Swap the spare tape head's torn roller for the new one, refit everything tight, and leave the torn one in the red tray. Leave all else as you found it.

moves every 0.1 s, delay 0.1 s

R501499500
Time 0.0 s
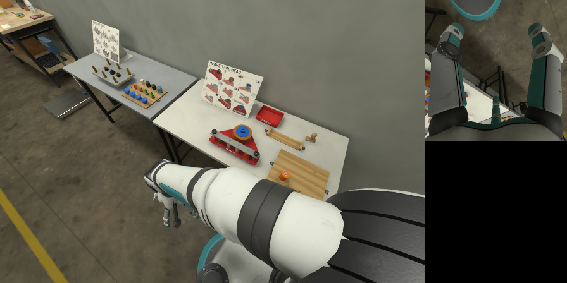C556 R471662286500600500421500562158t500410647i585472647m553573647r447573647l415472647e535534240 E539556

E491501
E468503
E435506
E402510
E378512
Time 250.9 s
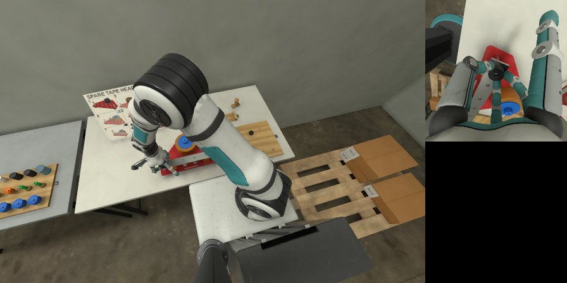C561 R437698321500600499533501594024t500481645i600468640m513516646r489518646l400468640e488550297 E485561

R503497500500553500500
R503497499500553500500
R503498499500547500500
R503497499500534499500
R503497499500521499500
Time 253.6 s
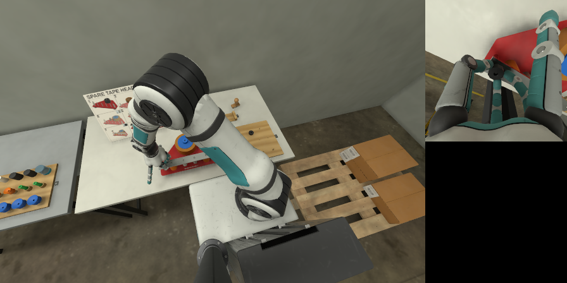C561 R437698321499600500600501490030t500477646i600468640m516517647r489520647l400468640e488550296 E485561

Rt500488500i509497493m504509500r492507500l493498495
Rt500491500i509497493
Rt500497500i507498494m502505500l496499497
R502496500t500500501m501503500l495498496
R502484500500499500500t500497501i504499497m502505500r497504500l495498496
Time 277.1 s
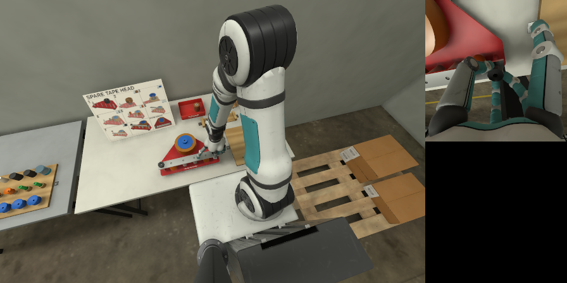C561 R506698340500600500563500423024t500480646i590471645m511516646r488517647l411471645e522539310 E485561

hold
Rt500528481m486480484r515475482
R501498499500499500500t500510495m495493496r505491495
R501498499500498500500t500499500m500500501r500500501
R501498499500497500500m500501500r500501500
R501499499500496500500m500500499
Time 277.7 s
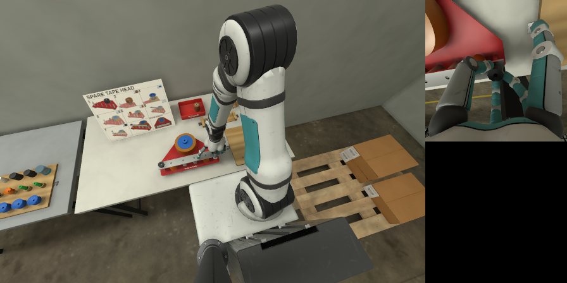C561 R506698340500600500564500423026t500479647i590471645m512517646r487517647l411471645e522539310 E485561

R501500499500493500500t500500499m500500499r500500499
R501499499500482500500t500498499i503499499m502502499r498502499l497499499
R502499499500471500500t500494499i510497495m505505499r496506499l490497495
R502499500500460500500t500490499i515495490m508508499r494508499l487496492
R501499500500452501500t500492500i514495490m505506501r496506500l487496492
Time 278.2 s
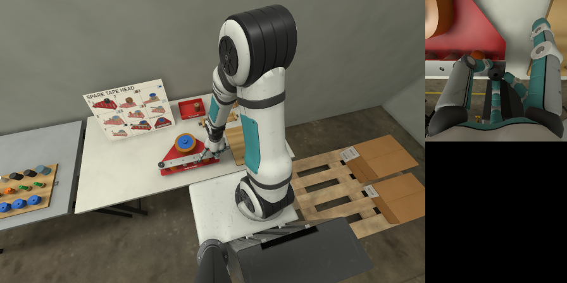C561 R506698340500600500583500444033t500475646i593470644m514520646r485520647l408470644e522539310 E485561

R501499499500449501500t500496501i509497493l488496492
R502500499500448500500t500500501i510497492m500501501l492497494
R501500499500448500500l492497494
R501499500500448500500l494498495
R501499500500448501500i502499498
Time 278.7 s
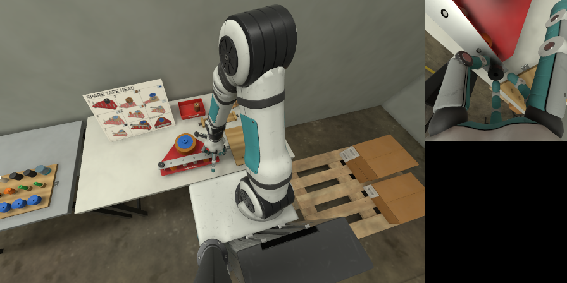C561 R506698340500600500594500534047t500468647i610464631m519526647r481526647l392465633e521539311 E485561

R501499499500448501500
R502499499500448500500l499499499
R502499499500448500500i501500499l498499498
R501499500500448500500
R501499500500448500500l499500499
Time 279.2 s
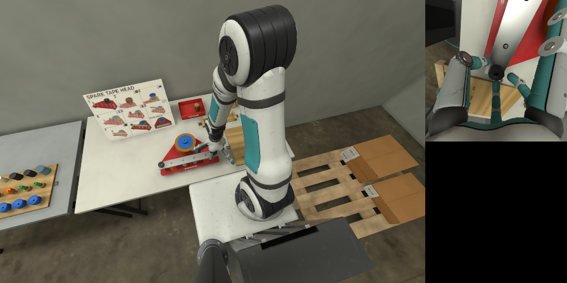C561 R506698340500600499524501597047t500469647i612463630m518526647r481526647l388463630e522539311 E485561

R501499499500448500500
R501500499500447500500i502499498
R501500499500446500500
R502499499500447500500
R502499500500448500500i501500499
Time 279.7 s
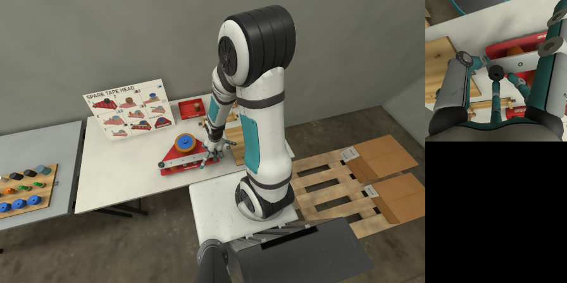C561 R506698340501600500431501572047t500469647i612463630m518526647r481526647l387463629e521539311 E485561

R501499500500448500500
R501499499500448500500
R501499499500448500500
R502499499500449500500
R502499499500449500500
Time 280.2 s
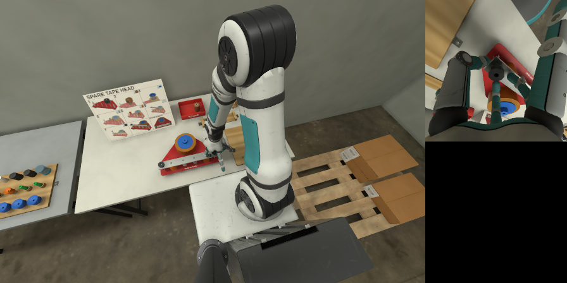C561 R506698340501600500402501482047t500469647i611464631m518526647r481526647l387463629e521539310 E485561

R501499499500448500500
R501500500500448500500
R501500500500448500500
R502499499500448501500
R502499499500449501500
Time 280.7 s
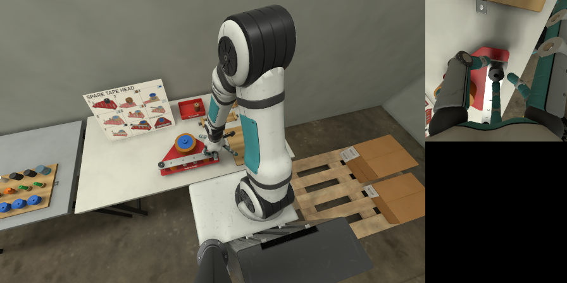C561 R506698340501600501460501408047t500469647i611464631m518526647r481526647l387463629e521539311 E485561

R502499499500459500500
R501499499500472500500
R501499499500486500500
R501499500500495500500
hold
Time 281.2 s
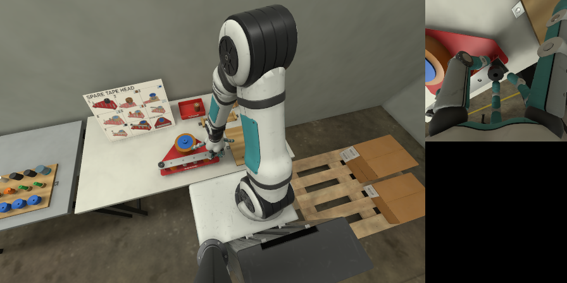C561 R506698340500600500523500403047t500469647i611464631m518526647r481526647l387463629e522539310 E485561

hold
R502500499500501500500t500501500m500499500r501499500
R502500499500502500500t500505500m498496500r503496500
R501499499500502500500t500505500m497496500
R501499499500502500500t500505500m497496500r503496500
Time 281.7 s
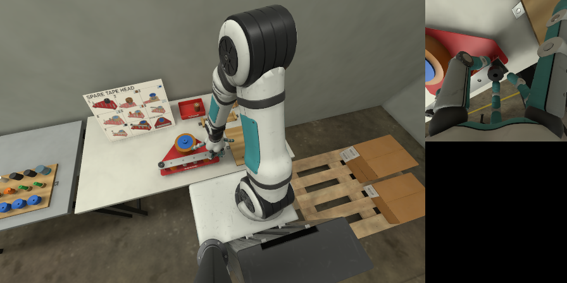C561 R507698340500600500523500403045t500470647i611464631m518525647r482525647l387463629e521539311 E485561

R501499499500502500500t500505500m497496500r503496500
R501499500500502500500t500505500m497496500r503496500
R501499500500502501500t500505500m497496500r503496500
R502499499500503501500t500505500m497496500r503496500
R502499499500507500500t500501500m497496500r500499500
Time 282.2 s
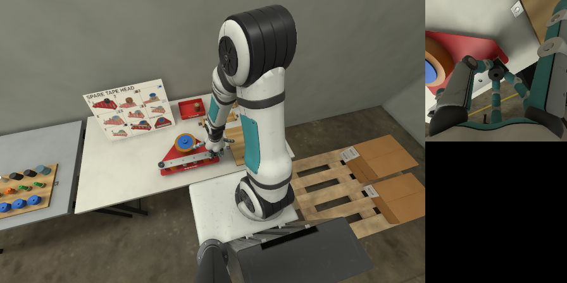C561 R506698340500600500520500402030t500478647i611464631m514519647r486519647l387463629e522539311 E485561

R501500499500511500500t500508496i501499499m496495497r504494497l501500501
R501500499500520500500t500522486i499500501m489485489r512483488l504501504
R502500499501530500500t500533476i496501504m482477480r518475480l506502505
R501499499500540500500t500529480i492503506m485480484r515478483l506502506
R501498499500547500500t500532476i493503506m483477481r517474480l506502505
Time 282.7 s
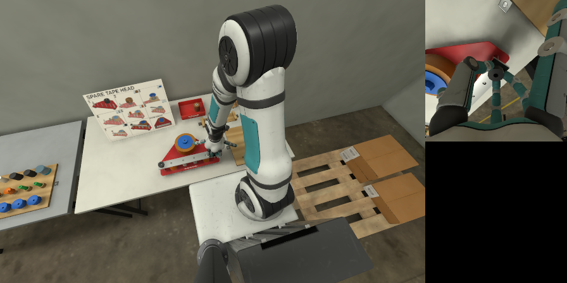C561 R506698340500600501488501401025t500480646i610464631m512517646r488518646l390464632e521539310 E485561

R502499500500550500500t500535472i494502505m481475478r518472477l506502505
R501498500500551500500i494502504l506502505
R501498500500552500500t500534473i494502504m481474478l506502504
R501498500500552500500
R501498500500551500500i495502503
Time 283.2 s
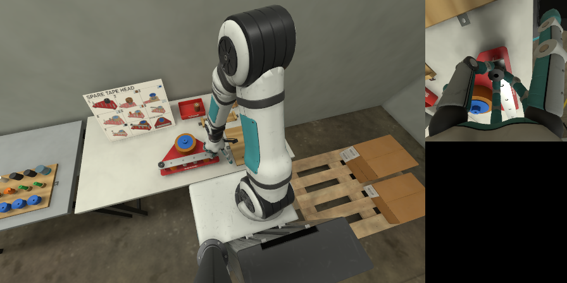C561 R506698340500600500413500450024t500481645i600468640m512517646r488518646l399467639e521539311 E485561

R501498500500551500500i495501503l504501502
R501498500501552500500i495501503l505502503
R502498500501553500500
R502498500500554500500i498501501r517471477l505502503
R502498500500554500500
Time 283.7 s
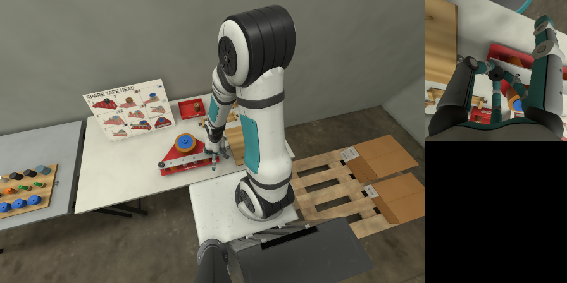C561 R506698340500600500410500544024t500481645i594469643m512517646r489518646l405469643e521539311 E485561

R502498500500554500500
R502498500500554500500i498500500
R502498500500554500500
R502498500500554500500i498501501r516471478l501500500
R502498500500554500500
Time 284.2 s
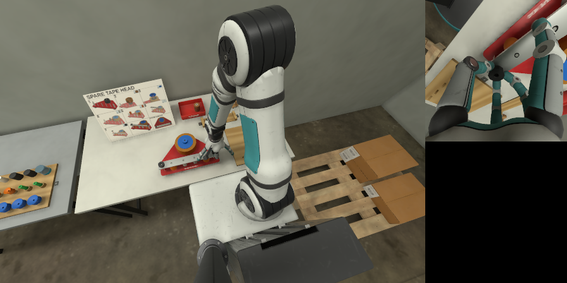C561 R507698340500600500501500600024t500481646i591470644m513516646r489517646l408471644e522539311 E485561

R502498500500554500500
R502498500500553500500i498500501m480475478l502500501
R502498500500552500500
R503498500500552500500
R503498499501552500500
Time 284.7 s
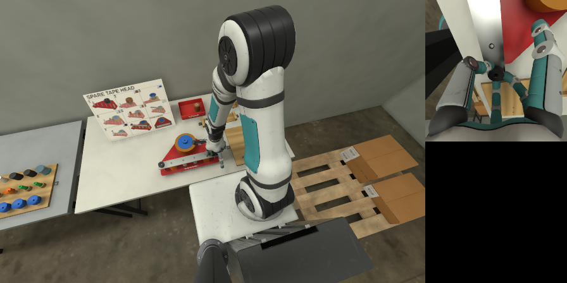C561 R506698340500600499579500561024t500481646i589471645m512516646r488517646l410471645e522539311 E485561

R502498499501551500500
R502497499500551500500
R502497499500551500500
R502498499500551500500
R502498498500548500500
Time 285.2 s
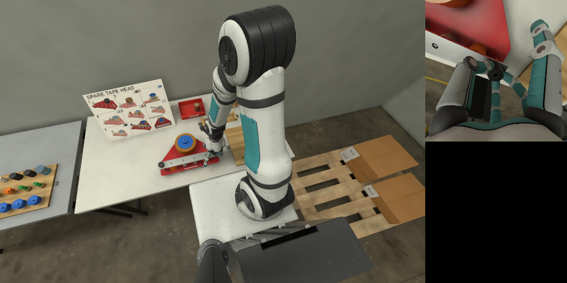C561 R506698340500600500592500460024t500481646i589471645m511517646r487517646l411471646e522539311 E485561

R502497499500536500500
R502497499500522500500
R501498499501510500500
Rm483474478r519472476
R501497499500500500500
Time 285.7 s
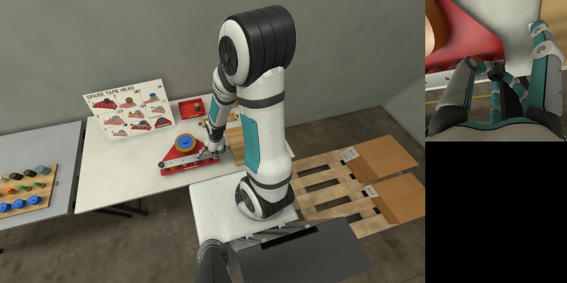C561 R507698340500600500563500423024t500481646i589471645m511517646r487517646l411471646e521539311 E485561

hold
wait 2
Rt500532477m485476481r517474479
R502497499500499500500t500516491m493488493r508487492
R502497499500498500500t500499500m499500500r500500501
R501498499500498500500m500501500r500501500
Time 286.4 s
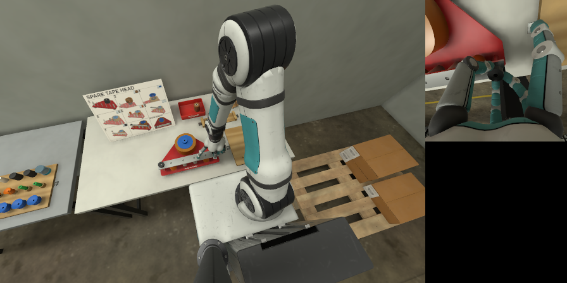C561 R506698340500600500564500423025t500480646i589471645m511517646r487517646l411471646e521539311 E485561

R501498499500496500500m500501500
R501499499500492501500t500501499m500500499r500501499
R501500499500482501500t500499499m501501499r499501499
R502500499500471500500t500495499i504499498m504504499r497505499l496499498
R502499499500460500500t500490500i513496492m507507500r496507500l487496492
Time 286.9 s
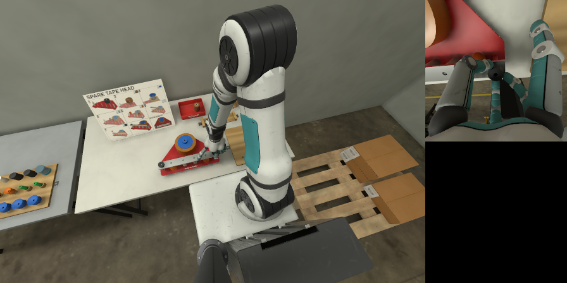C561 R506698340500600500579500438030t500477646i589471645m512520646r485519646l411471646e521539311 E485561

R501499499500452500500t500490500i513496492l487496492
R501499499500449500500t500495501i513496492m504504501l487496492
R501499499500448500500i511497492l488496491
R501499499500448501500i510497493l490497492
R502499499500448501500t500501500i508498494l493498494
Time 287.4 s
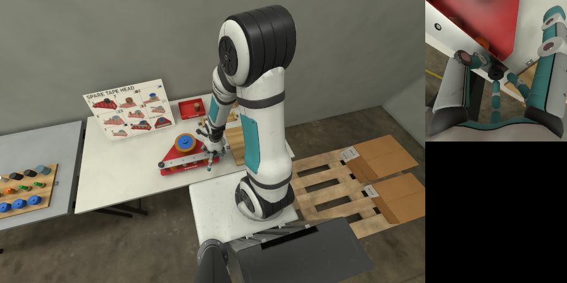C561 R506698340500600500597500525047t500468647i606466635m518526646r482525646l394465635e522539311 E485561

R502500500500448500500i505498496l495499496
R501500500500448500500
R501499499500448500500
R501499499500448500500
R501499499500448500500
